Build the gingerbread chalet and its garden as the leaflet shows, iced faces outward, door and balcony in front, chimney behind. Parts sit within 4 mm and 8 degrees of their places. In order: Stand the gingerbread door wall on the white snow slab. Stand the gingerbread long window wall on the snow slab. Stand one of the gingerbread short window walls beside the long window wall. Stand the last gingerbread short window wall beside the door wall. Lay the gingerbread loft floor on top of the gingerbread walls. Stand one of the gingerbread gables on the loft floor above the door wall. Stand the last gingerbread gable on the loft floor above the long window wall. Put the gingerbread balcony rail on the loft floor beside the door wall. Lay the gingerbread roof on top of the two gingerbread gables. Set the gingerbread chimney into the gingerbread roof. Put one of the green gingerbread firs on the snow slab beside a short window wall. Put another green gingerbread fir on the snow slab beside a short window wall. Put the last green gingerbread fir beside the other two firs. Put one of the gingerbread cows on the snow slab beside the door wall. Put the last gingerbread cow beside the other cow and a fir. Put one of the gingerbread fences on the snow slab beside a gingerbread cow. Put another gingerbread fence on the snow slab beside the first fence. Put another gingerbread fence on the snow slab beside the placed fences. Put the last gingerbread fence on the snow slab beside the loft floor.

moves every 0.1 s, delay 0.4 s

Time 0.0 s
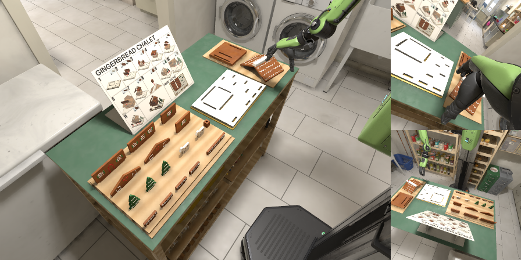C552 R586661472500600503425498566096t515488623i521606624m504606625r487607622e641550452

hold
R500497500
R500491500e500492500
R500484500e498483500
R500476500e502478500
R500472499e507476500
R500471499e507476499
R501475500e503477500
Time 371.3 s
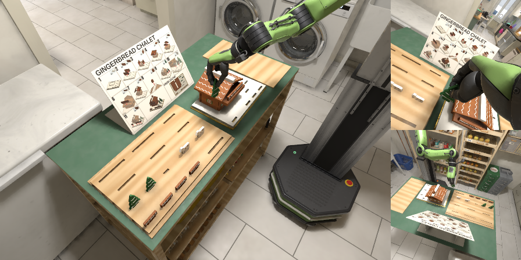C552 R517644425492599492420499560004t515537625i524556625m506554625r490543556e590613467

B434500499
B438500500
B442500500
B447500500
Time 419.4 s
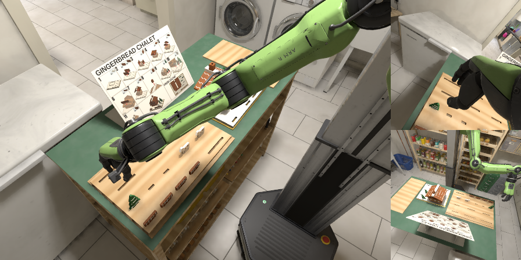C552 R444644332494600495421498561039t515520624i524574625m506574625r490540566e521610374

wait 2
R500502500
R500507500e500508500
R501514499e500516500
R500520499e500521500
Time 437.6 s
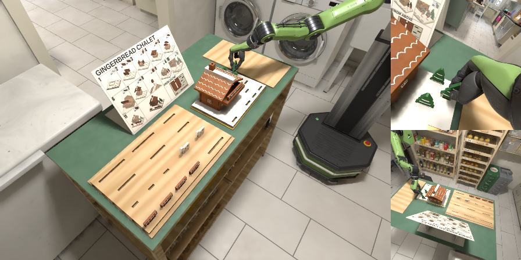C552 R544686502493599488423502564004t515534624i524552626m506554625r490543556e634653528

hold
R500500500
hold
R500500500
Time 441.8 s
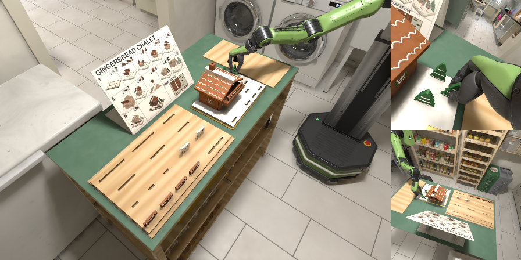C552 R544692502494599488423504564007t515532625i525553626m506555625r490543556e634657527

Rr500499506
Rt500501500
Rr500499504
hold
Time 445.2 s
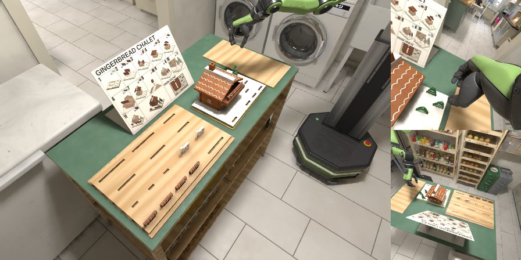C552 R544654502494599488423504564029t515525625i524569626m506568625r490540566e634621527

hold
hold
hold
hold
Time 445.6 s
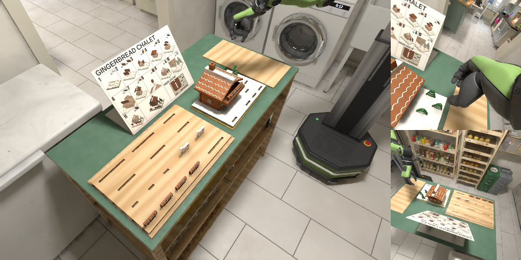C552 R544648502494599487423504564029t515525625i524569626m506568625r490540566e634613527

B502500500
B508500500
B517500500
B527500501
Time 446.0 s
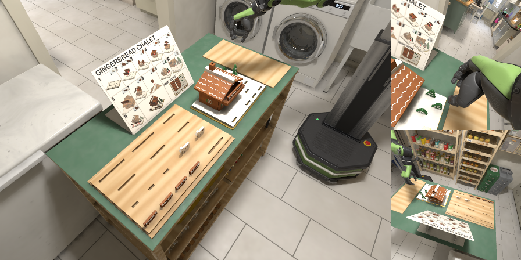C552 R544648502494599488423504564029t515525625i524569626m506568625r490540566e634614527

B536500501
B544500502
B551500502
B557500502
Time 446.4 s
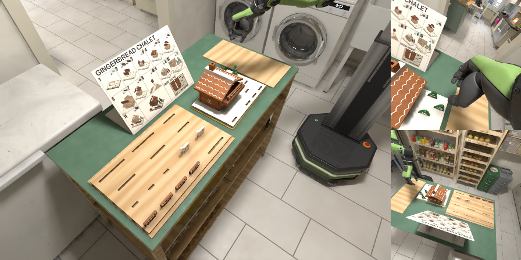C552 R541648499494599487423504564029t515525625i524569626m506568625r490540566e632614524

B562500501
B566500502
B569500502
B570500502
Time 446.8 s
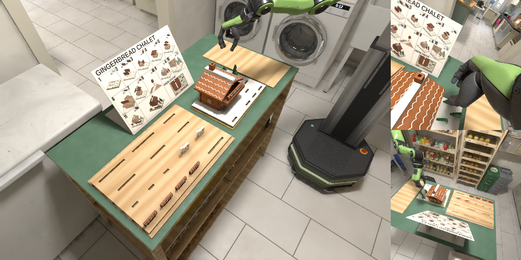C552 R528648482494599487423504564029t515525625i524569626m506568625r490540566e620614510

B570500502
B569500502
B567500502
B564500502
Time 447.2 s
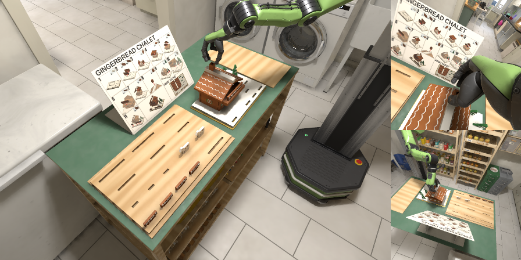C552 R510648459494599488423504563029t515525625i524569626m506568625r490540566e603614488

B559500502
B553500501
B546500501
B538500501
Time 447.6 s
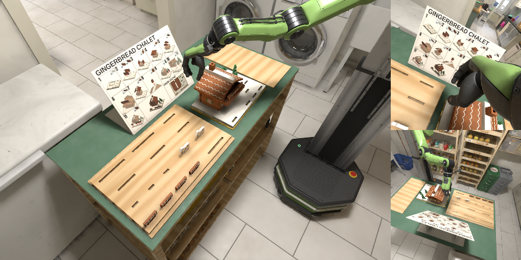C552 R492648435495599488422504563029t515525625i524569626m506568625r490540566e584614464

B530500501
B521500500
B512500500
hold
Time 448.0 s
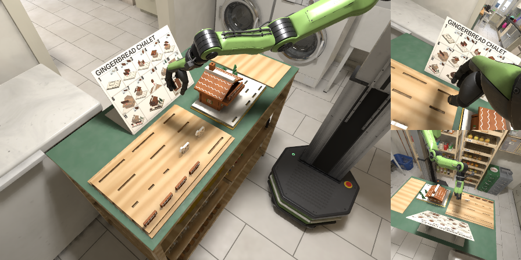C552 R478648417495599488422504563029t515525625i524569626m506568625r490540566e570614445

hold
hold
hold
hold
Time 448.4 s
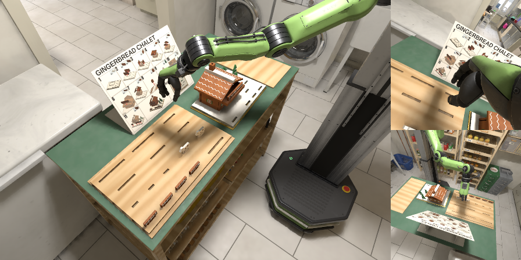C552 R473649410495599488422504563029t515525625i524569626m506568625r490540566e563614437

R503503499501499499500
R508504500502499499500
R514506501503498499500
R517508501504498498500
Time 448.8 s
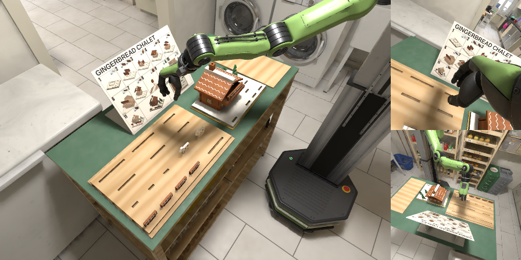C552 R474648411494599488422504563029t515525625i524569626m506568625r490540566e563614437

R521512500505498498500
R525513498504498498500
R527513497503498499500
R527512497502499500500
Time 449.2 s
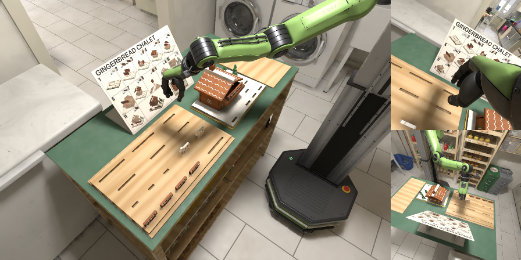C552 R478650411496600491421502561029t515525625i524569626m506568625r490540566e565616439

R526511495500501502500
R524510494498502503500
R521509494497502503500
R517507494496502503500
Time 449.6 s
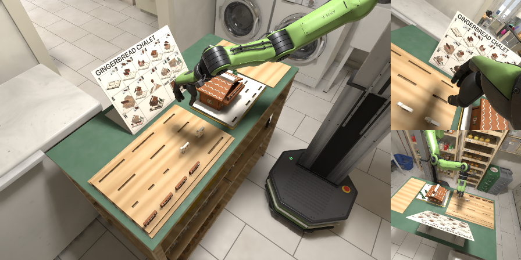C552 R489656411498600497419500559029t515525625i524569626m506568625r490540566e570623443

R513504495497501503500
R509503496498501502500
R505501497
hold
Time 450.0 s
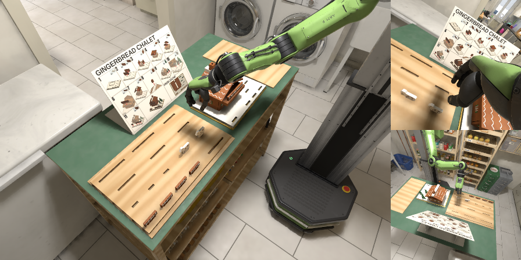C552 R498660409493600493421499561029t515525625i524569626m506568625r490540566e575630449

R500500499500500500500
hold
R500501500
R500504500e500504500
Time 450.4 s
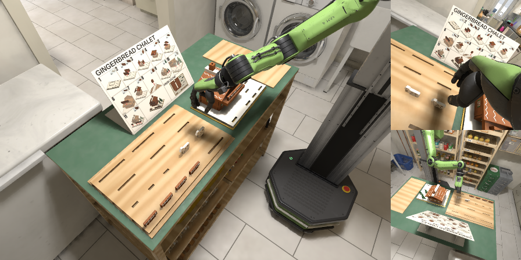C552 R502661408491599490421499562029t515525625i524569626m506568625r490540566e578632452

R500510500e500510500
R500517500e500517500
R500522500e501521500
R500527499e502523500
R500526499e501523500
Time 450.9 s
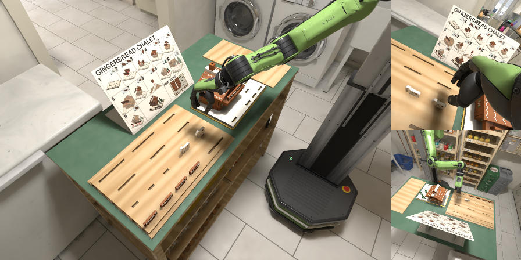C552 R501661407491599490421499562029t515525625i524569626m506568625r490540566e578633451

R501524500e501523500
R500521500e500522500
R500522500e500522500
R500522499e500522500
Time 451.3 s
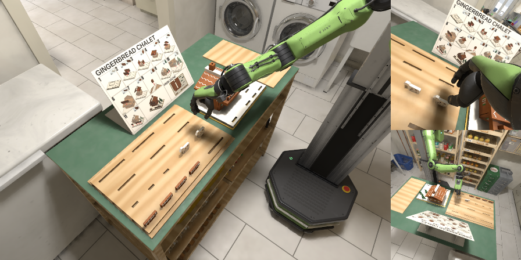C552 R501671407491599490421499562029t515525625i524569626m506568625r490540566e578641451

R500523499e500522500
R500522499e500522500
R500521500e500522500
R500517500e499521500
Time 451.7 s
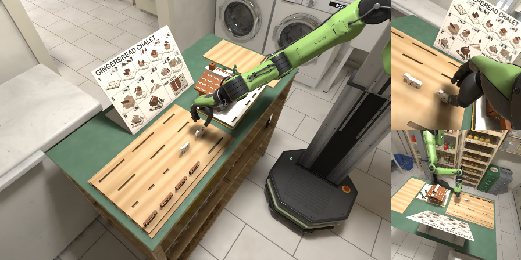C552 R501681408491599490421499562029t515525625i524569626m506568625r490540566e578651452

R500511500e499515500
hold
hold
hold
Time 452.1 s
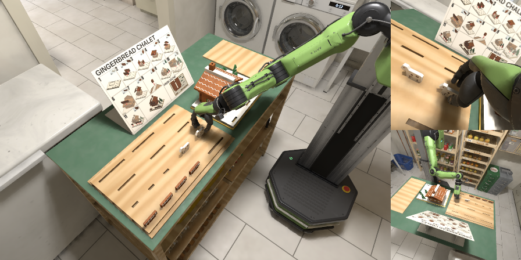C552 R501691407491599490421499562029t515525625i524569626m506568625r490540566e578661451

hold
hold
Rt500506500i500493500m500496501
hold
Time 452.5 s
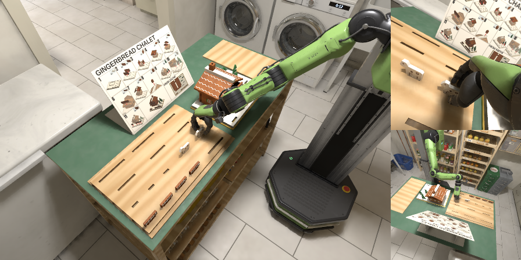C552 R501693407491599490421498562029t515525625i524569626m506568625r490540566e578665451

Ri500493500m500495500
Rt500505500i500493500m500494500
Rt500505500i500493500m500494500
Rt500505500i500493500m500494500
Rt500505500i500493499m500494499
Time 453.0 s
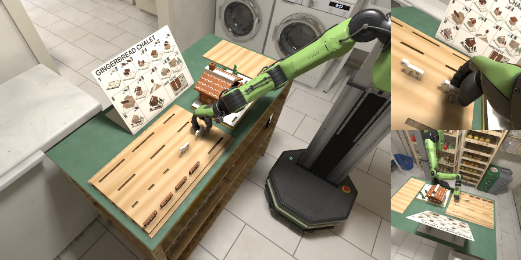C552 R501693407491599490421499562021t515529625i524564626m506566626r490540566e578665451

Rt500505500i500494499m500494499
Rt500500499i500498499m500494500
Rt500504499i499497499m500499500
Rt501509497i498495498m500499498r500500499
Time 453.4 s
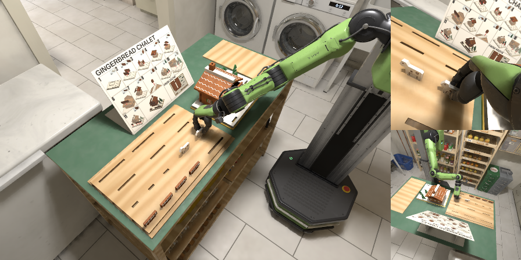C552 R501693407491599490421499562008t515534625i524556626m506559626r490540566e578665451

Rt501515496i498494498m500498498r500500497
Rt501513496m500496498
Rr500500497
Ri498492497r500500497
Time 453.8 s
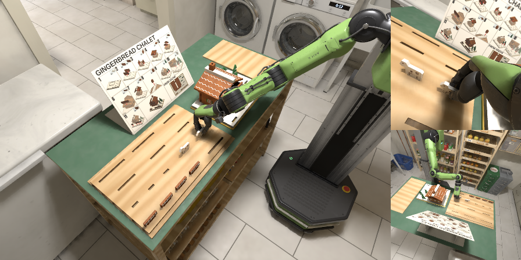C552 R501693407491599490421499562005t515533625i524554626m506554626r490540566e578665451

R501499500m499495497
R501496500r500500497e500496500
R500490499e500490500
R500484499m500496498r500501497e500484499
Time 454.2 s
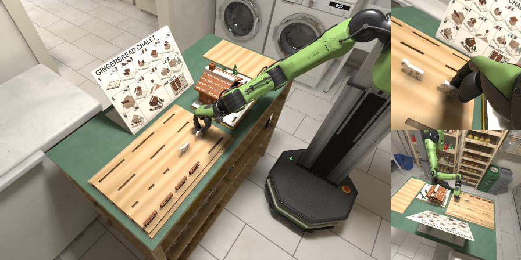C552 R501693407491599490421499562004t515536625i524554626m506555625r490540563e578665451

R501479500e500480500
R501475500e499477500
R500472500i499493498r500501498e498476500
R500475500e499477499
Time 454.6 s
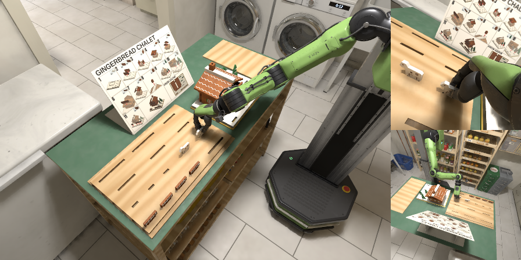C552 R501691407491599490421499562003t515536625i524554626m506555625r490540559e578663451

R500477500e500478500
R500478500e500478500
R500478500e500478500
R500478500e500478500
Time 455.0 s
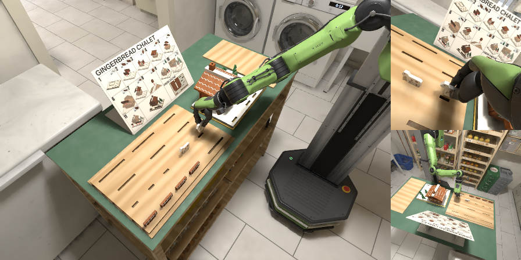C552 R502681407491599491422498562003t515536625i524554626m506555625r490542557e578654451

R500477500e500478500
R500477500e500478500
R500477500e500478500
R501478500e500478500
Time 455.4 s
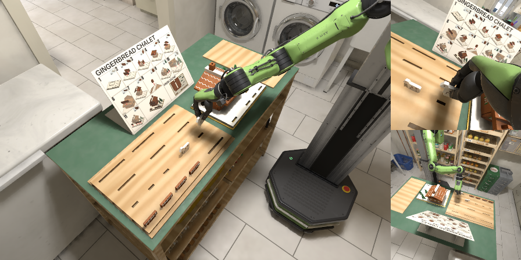C552 R501671407490599491421498562003t515536625i525554626m506556625r490542556e578644451

R501478500e500478500
R500478500e500478500
R500479500e500478500
R500482500e501479500
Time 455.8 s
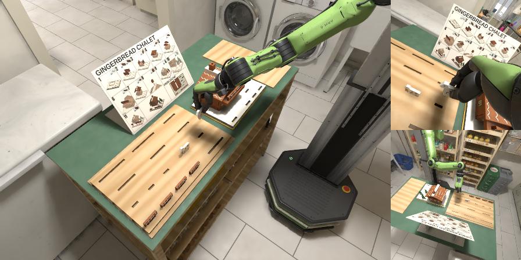C552 R501661407490599491421498562003t515536625i525554626m506556625r490542556e578634451

R500487500e502483500
R500492500e501490500
hold
hold
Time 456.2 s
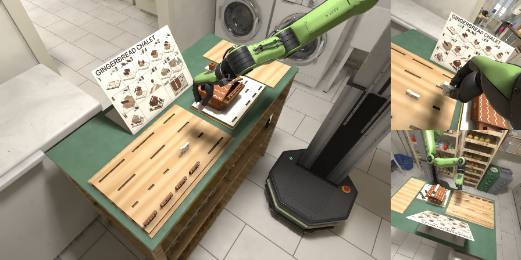C552 R501652407490599491421498562003t515536625i525554626m506556625r490542556e578625451

hold
hold
hold
B497500500
